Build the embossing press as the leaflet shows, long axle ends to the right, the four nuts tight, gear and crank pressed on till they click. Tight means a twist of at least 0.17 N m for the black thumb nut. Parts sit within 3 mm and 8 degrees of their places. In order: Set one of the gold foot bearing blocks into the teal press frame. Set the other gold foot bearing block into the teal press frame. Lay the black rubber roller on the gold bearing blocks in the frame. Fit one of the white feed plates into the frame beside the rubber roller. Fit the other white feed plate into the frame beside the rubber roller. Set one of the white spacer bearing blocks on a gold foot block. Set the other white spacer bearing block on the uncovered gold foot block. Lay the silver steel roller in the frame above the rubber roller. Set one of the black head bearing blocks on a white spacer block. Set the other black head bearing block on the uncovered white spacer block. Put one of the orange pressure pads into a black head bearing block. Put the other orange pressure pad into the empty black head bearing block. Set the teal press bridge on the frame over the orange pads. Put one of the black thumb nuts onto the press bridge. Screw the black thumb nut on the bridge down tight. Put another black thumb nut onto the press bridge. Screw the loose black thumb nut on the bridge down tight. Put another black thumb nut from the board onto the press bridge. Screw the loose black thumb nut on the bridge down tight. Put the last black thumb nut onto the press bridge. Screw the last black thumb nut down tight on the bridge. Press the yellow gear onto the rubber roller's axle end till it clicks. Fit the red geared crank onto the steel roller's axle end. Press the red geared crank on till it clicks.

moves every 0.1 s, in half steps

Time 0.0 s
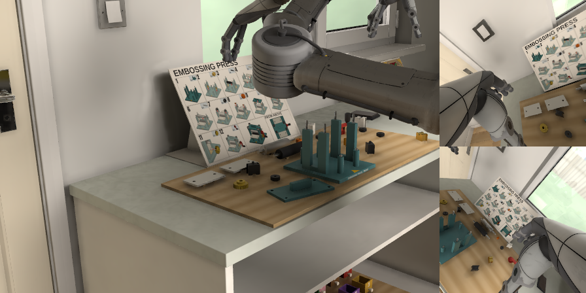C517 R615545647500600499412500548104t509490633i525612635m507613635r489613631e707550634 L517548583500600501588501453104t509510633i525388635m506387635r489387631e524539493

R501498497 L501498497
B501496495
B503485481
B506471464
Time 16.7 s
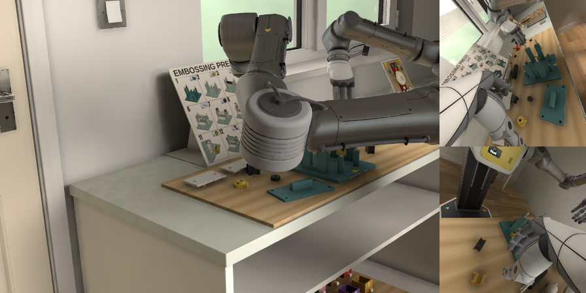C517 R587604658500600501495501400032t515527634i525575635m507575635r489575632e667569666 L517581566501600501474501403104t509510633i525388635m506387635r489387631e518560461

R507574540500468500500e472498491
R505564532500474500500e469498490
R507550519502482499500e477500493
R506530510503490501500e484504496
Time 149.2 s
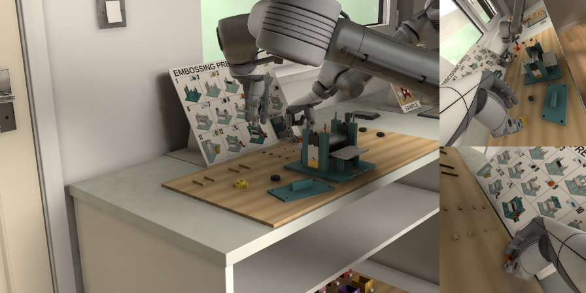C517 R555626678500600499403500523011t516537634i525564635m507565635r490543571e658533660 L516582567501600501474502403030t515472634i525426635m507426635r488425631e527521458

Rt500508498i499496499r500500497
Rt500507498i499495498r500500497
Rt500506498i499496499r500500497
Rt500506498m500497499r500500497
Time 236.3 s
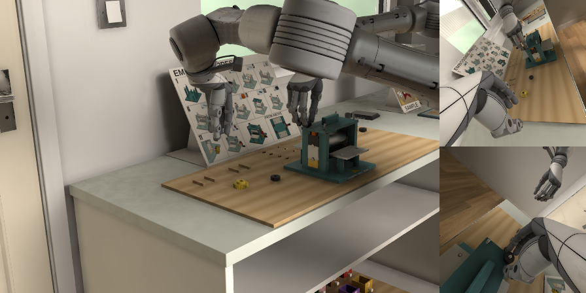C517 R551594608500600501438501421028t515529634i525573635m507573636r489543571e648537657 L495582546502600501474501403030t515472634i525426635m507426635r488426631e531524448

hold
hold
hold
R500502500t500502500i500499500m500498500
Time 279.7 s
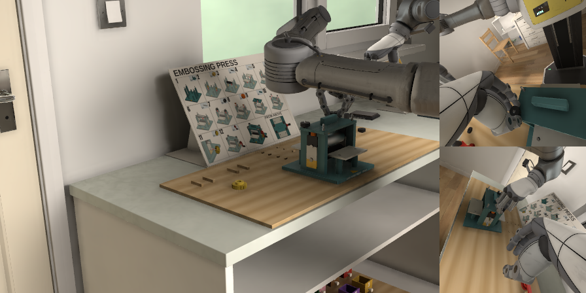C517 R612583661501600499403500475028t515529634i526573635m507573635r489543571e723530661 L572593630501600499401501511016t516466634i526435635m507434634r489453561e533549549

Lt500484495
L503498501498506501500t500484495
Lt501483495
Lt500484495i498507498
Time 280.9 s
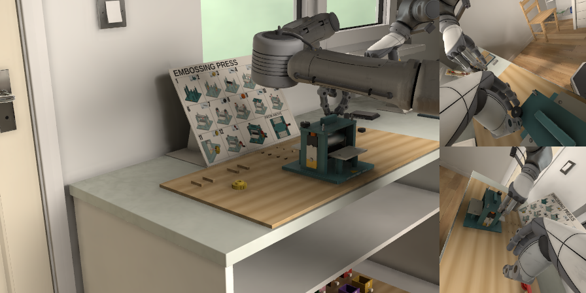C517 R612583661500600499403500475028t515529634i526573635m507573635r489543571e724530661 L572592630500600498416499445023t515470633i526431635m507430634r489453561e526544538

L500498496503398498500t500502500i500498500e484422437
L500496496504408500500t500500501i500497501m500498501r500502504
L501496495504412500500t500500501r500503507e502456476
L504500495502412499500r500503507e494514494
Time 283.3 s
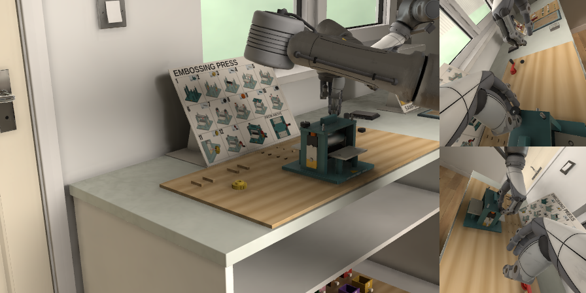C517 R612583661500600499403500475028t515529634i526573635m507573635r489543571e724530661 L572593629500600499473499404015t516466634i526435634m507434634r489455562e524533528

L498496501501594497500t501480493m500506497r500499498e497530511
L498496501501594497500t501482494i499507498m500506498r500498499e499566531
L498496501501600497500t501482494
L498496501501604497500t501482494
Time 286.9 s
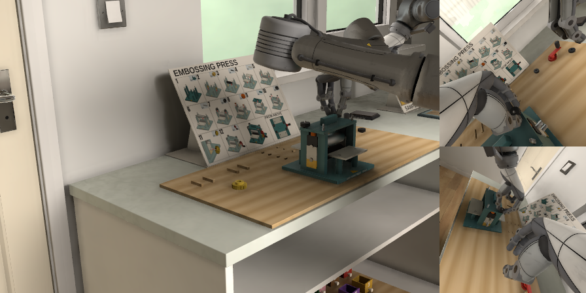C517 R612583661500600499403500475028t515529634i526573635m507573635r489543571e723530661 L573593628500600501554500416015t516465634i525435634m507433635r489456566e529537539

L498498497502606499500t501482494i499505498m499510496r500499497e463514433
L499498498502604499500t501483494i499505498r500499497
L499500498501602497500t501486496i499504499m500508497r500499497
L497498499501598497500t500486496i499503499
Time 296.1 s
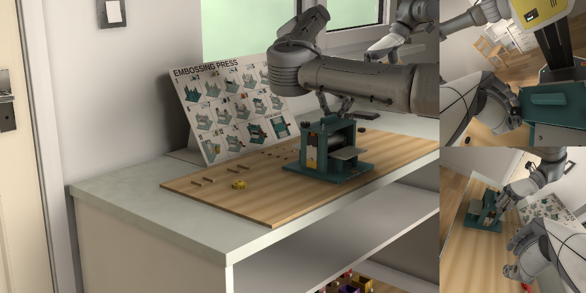C517 R612583661501600499403500475028t515529634i526573635m507573635r489543571e723530661 L572593630501600499402501518017t516467634i526435635m507433635r489453560e535551552

L503496498498484501500i500499500m501499500
L501496497500450500500t500501500m500499500
L500498496500420500500i499498500m500498500e453488432
L500498496500400500500t500502500i499497500m500496500
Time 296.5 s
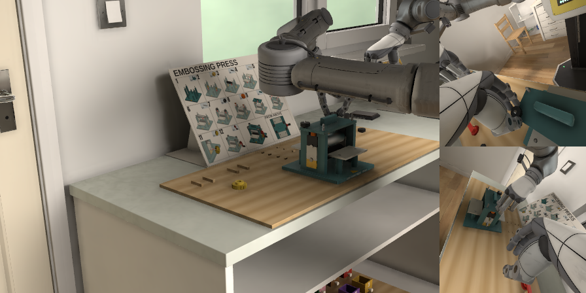C517 R612583661500600499403500475028t515529634i526573635m507573635r489543571e724530661 L572593630501600498403500474021t515469634i526432635m507431635r489453560e530549544

L500496496502394499500t499503500i500496500m500496500
L500498496503394501500m500498500
L501500497503398501500i500496500m500499500r500502503
L504498495503404498500r500503506
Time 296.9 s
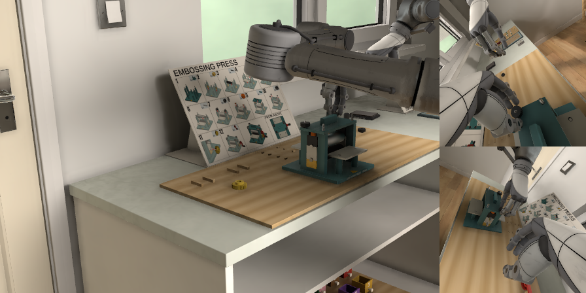C517 R612583661500600499403500475028t515529634i526573635m507573635r489543571e724530661 L571593629500600499442499419027t515471634i526429635m507428635r489454561e523540530

L504498495503404498500r500503507e496490486
L502498496503400501500r500501506
L502500496503396501500r500500505
L501498497503394501500m500499500r500500503
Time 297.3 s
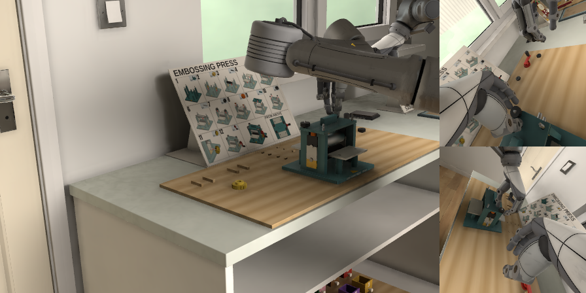C517 R612583661501600499403500475028t515529634i526573635m507573635r489543571e723531661 L572593628501600500513500401028t515472634i526427635m507428635r489456569e524538530

L502500499501392502500r500500502
L502500499499392503500
L502498499499404503500t501496500i500504500m499504500e553484578
L502498499500422504500t501495500i500505500
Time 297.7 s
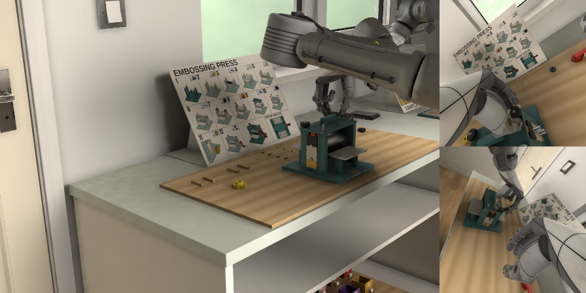C517 R612583661500600499403500475028t515529634i526573635m507573635r489543571e723530661 L573593628501600502583500443025t515470634i526429635m507429635r489456571e533536545

L501498497500448504500i500505500m500504500
L500498496t501496500i500505500m500504500
L500498496498494501500t500497499i499501500m500501500
Lt501487496i499505498m500505498r500500498
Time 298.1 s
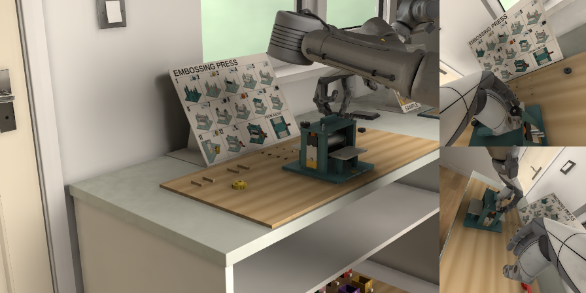C517 R612583661501600499403500475028t515529634i526573635m507573635r489543571e723530661 L573593628500600502591501458019t516467634i526432636m507432635r489456571e537535551

L500498496498516501500t502478492i498509496m500508496r500500497
L498498497498544501500t502478492i498510496m500509496r500500497
L498496497500570500500t502478492i498512496m499510496r500500497e460508447
L499496498502592499500t502477491r500500497
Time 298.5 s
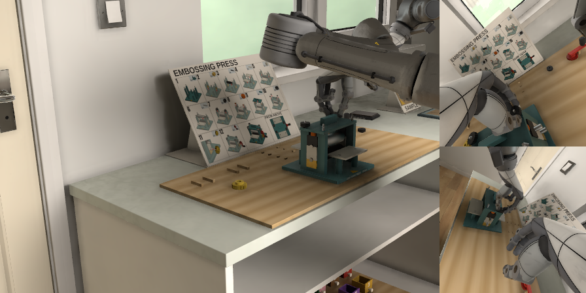C517 R612583661500600499403500475028t515529634i526573635m507573635r489543571e723530661 L573593628500600501568501427016t516465633i525433635m506434634r489456567e532536545

L499498498502602499500t502477491i499513496r500500497e451518424
L499498498502606499500t502477491r500500497
L501498497501606497500t501477492i498512496r500499497
L501498497501602497500t501478493r500499497
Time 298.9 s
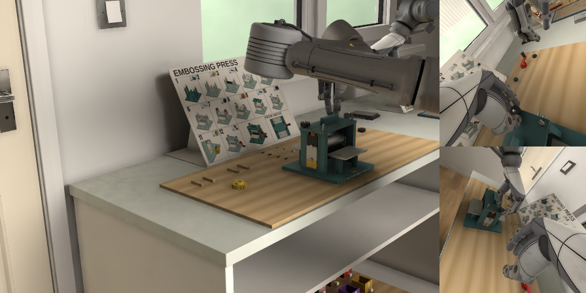C517 R612583661500600499403500475028t515529634i526573635m507573635r489543571e724530661 L572593628500600500496500400015t516465633i526433635m506434634r489456563e524539530

L502498499501598497500t501480493i498511497m500508497r500499497
L502498499501594497500t501480493m500507497r500499498
L500498500501594497500t500482494i499510497m501506498e504532523
L502498499501600497500t500483494i498509497m501505498r500498499
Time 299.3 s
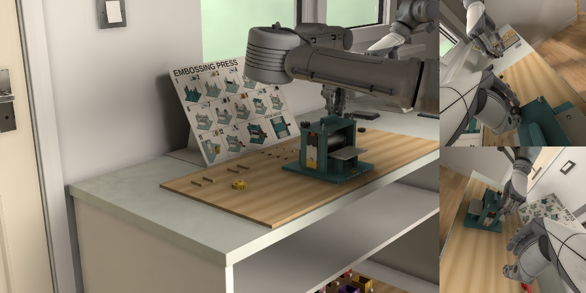C517 R612583661500600499403500475028t515529634i526573635m507573635r489543571e724530661 L572593629501600500431500428016t516465634i526433635m506434634r489454561e523541529

L503498498501604497500t500483495
L503498498499606498500t500484495i498508497m500505498
L503498498497600499500t500484495
L503498498498584501500t500484495
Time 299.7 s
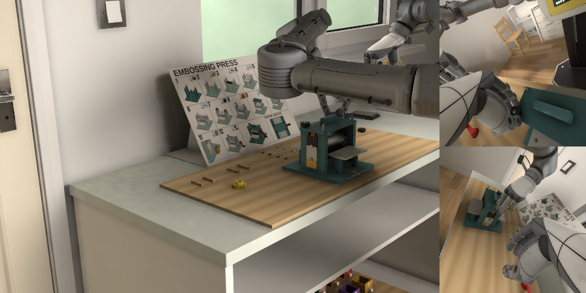C517 R612583661501600499403500475028t515529634i526573635m507573635r489543571e724530661 L572593630502600500400502495016t516466634i526434635m507434634r489453560e530551544

L505498497498564501500t500489497i499505499m500503499e546504563
L505496497498540501500t500497500i500501500m500501500
L503496498498514501500t500500499i500499500m500499500
L502496496498476501500t500500499
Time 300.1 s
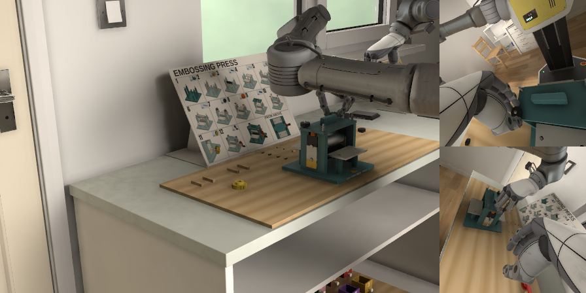C517 R612583661500600499403500475028t515529634i526573635m507573635r489543571e724530661 L573593630502600499401502516019t515469634i526433635m507434634r489453560e536551552

L500498496498442501500i500498500m500498500
L499498494499416503500t500499500i500498500m500498500e453488432
L499498494499398503500t500501500i500496500m500496500
L500496496502392499500e458460416
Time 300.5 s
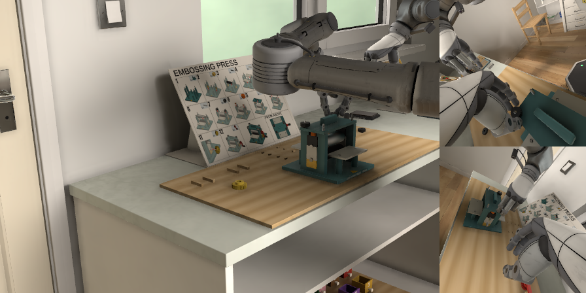C517 R612583661500600499403500475028t515529634i526573635m507573635r489543571e724530661 L572593630500600499412499452023t515470634i526430635m507431634r489453560e527548539

L498498497502392499500t500502500m500497500r500501501
L498498497502398499500i500499500r500502505
L502498496504404500500i500499500m500498501r500503507
L504498495504404500500r500503507e497498490
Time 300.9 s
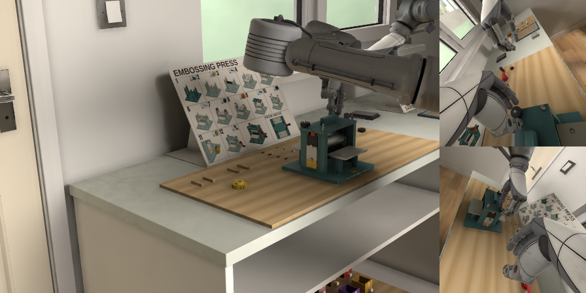C517 R612583661500600499403500475028t515529634i526573635m507573635r489543571e724530661 L572593629501600499468500405027t515471634i526428635m507428635r489456566e523537528

L502498496503400501500r500501506
L502500499503394501500m500499500
L502500499503392501500r500500503
L502500499501392502500
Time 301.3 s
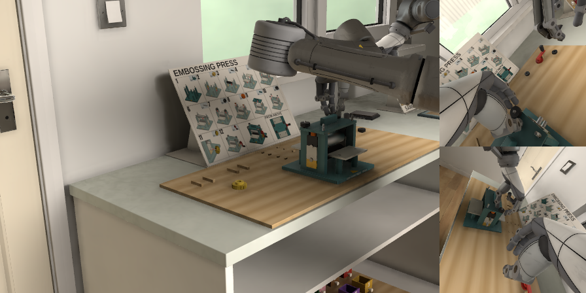C517 R612583661501600499403500475028t515529634i526573635m507573635r489543571e723530661 L572593628502600501545500411028t515471634i526428635m507427635r489456571e526538534

L502498499502392503500m500501500e553482583
L502496499500406504500t501496500i500503500m500504500
L501496497500424504500
L498496497499454503500t501496500i500503500m500505500
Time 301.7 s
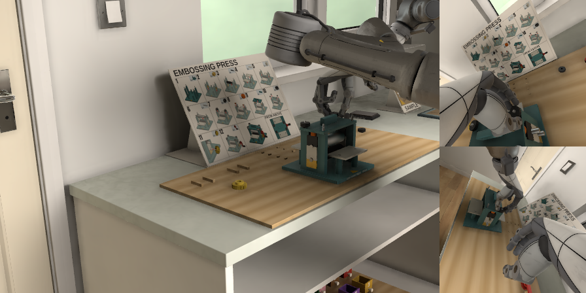C517 R612583661500600499403500475028t515529634i526573635m507573635r489543571e723531661 L573593628500600501587500451023t515469634i526430635m507430635r489457571e536536549

L499496498499482503500t500497500i500503500m500504500
Lt500497500i500503500m500504500
Lt500501500i500503500m499500500
L501498497501502502500t501493498m500504498r500500499
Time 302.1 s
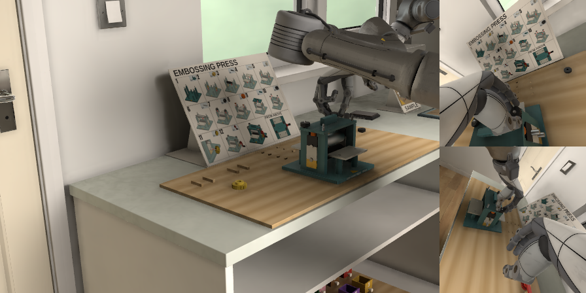C517 R612583661500600499403500475028t515529634i526573635m507573635r489543571e723530661 L573593628499600501591501458020t515468634i526433635m507432636r489457571e537535551

L501498497501522502500t501483495i499505498m500508496r500500497
L501498497502548499500t502482495i499505498
L500498496502574499500t501484495i499506498m499509497r500500497e458508444
L501496497502594499500t501483494i499506498m499510496r500500497
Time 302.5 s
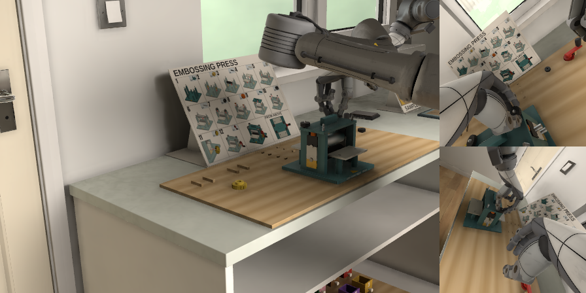C517 R612583661500600499403500475028t515529634i526573635m507573635r489543571e723530661 L573593628499600501565501424016t516465634i526434635m506433635r489457568e532536544

L499498498501602497500t501481494i499507498m499511496r500500497
L499498498501604497500t501480493i499508497m500511495r500500497e458518427
L499498498502604499500t501481494i499507498r500499497
L501498497502602499500t501482494m500509496r500499497
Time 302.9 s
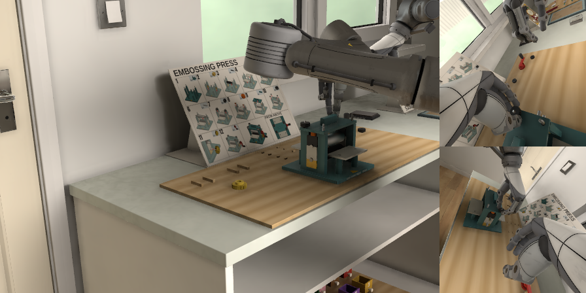C517 R612583661500600499403500475028t515529634i526573635m507573635r489543571e724530661 L572593628500600500492500400015t516465634i526435634m506434635r489456564e523538530

L499498498501598497500t501482494i498506498r500499497
L499498498501594497500t501483494
L500498500501594497500t501483494i499505498r500499498e505542529
L500498500501598497500t500483495i499506498m501508497
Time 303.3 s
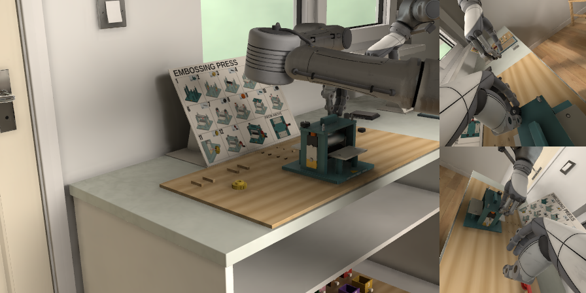C517 R612583661500600499403500475028t515529634i526573635m507573635r489543571e724530661 L572593629501600500428501431015t516465634i525434634m506434635r489455561e523541530

L500498500499604498500t500482494r500498499
L503498501497606499500t500482494m500509497
L503498498497598499500t500483494
L503498498497582499500t500483494
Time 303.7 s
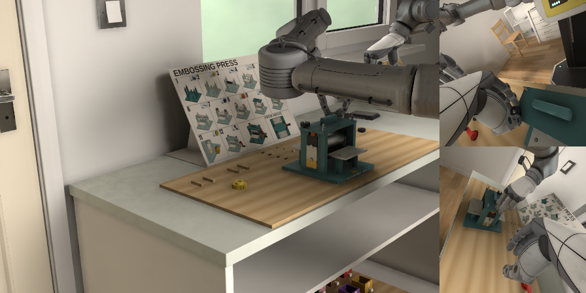C517 R612583661501600499403500475028t515529634i526573635m507573635r489543571e723530661 L572593630501600500400501490015t516465634i526434634m506434635r489453560e530551545

L503498498497560499500t500491497i499504499m500505498e546500563
L503496498498534501500t500499500i500501500m501500500
L503496498498504501500t500501500i500499500m501499500
L502496496498468501500m500499500
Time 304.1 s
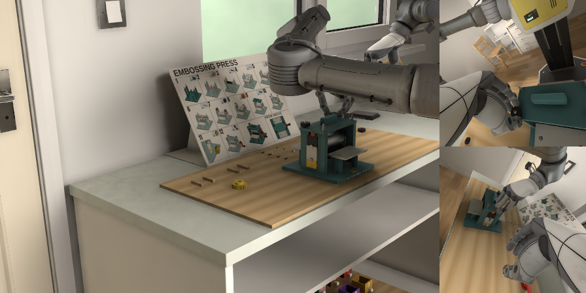C517 R612583661500600499403500475028t515529634i526573635m507573635r489543571e723531661 L573593630502600499401502514019t516468634i526433635m507433635r489453560e536551552

L502496496498436501500i500498500m500498500
L500498496500412500500t500499500e451486429
L500498496500398500500t500501499i500496500m500496500
L500498493500394500500t500502499i500498500
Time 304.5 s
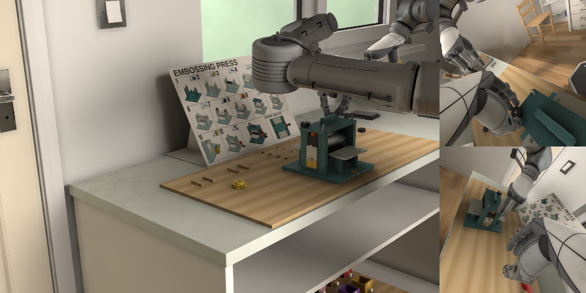C517 R612583661500600499403500475028t515529634i526573635m507573635r489543571e724530661 L572593630501600499409500458022t515469634i526431635m507431635r489453560e526547538

L501498495502398499500
L502498496504402500500t500501500m500498500r500501503
L502500496503406501500t500501501i500499501m500498500r500502506
L502498496502404499500i500498501r500503507e499494494
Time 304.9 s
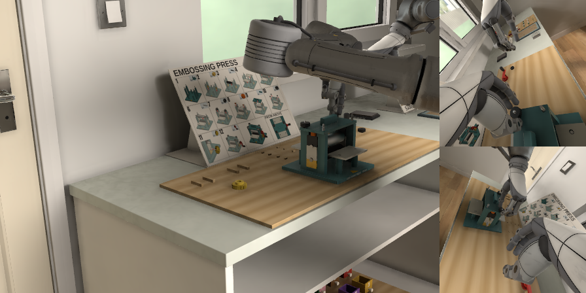C517 R612583661500600499403500475028t515529634i526573635m507573635r489543571e724530661 L572593629501600499470500405027t515471634i526429635m507428635r489455565e523537528

L501498497503398501500r500502507
L502500499503394501500i500499500r500501505
L502500499503392501500i500499500
L502500499501392502500
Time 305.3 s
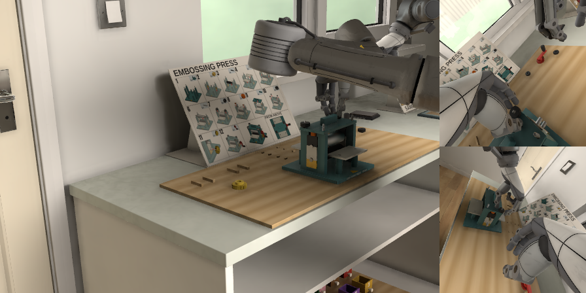C517 R612583661501600499403500475028t515529634i526573635m507573635r489543571e723530661 L572593628502600501538500407028t515471634i526428636m507427635r489457570e526538535

L501498497500394504500t500498500i500502500m500501500r500500501e553482583
L501496497500408504500t501495500i500506500m500505500
L501496497500428504500
L501498497499456503500t501496500i500505500m500505500
